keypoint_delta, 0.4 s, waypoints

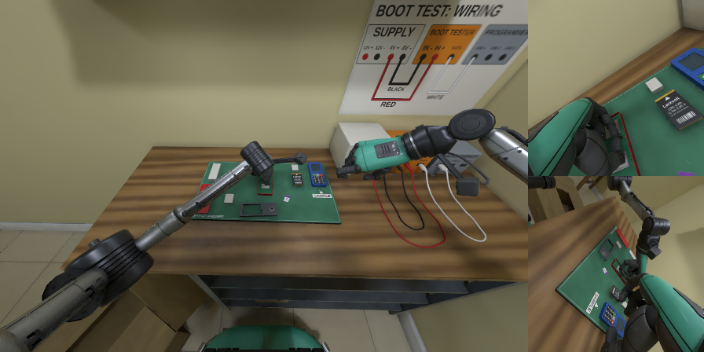R 238 340 322, -2 94 34, -100 -3 2, 26, tips 17 18 107, 16 75 108, 6 43 74, -9 40 66, -21 39 60. L 11 444 414, 8 100 5, 4 4 -100, 0, tips 17 -38 106, 19 -52 107, 7 -45 65, -10 -42 58, -22 -41 53. Base. Head 0 36. Camera 454, 0 72 70, 100 0 0

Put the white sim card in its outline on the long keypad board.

R500500500t499500500i500500500m500500500r500500500l500501499 L500493500500501493500500508t500509500i499489500m500499503r500501503l500500502
